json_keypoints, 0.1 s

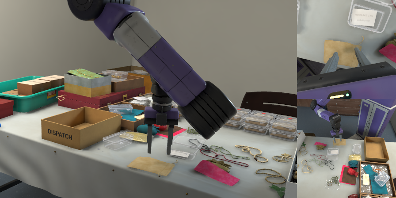R 536 139 53, 0 0 -100, 96 -27 0, 54. Camera 212 -855 474, 26 94 -23, 97 -26 5
{"arm": {"points": [536.4, 138.7, 172.7, 500.6, 148.9, 52.8, 571.5, 128.9, 52.6]}}

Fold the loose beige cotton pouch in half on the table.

{"arm": {"points": [526.1, 135.5, 167.7, 494.0, 150.1, 47.8, 557.5, 121.4, 47.5]}}
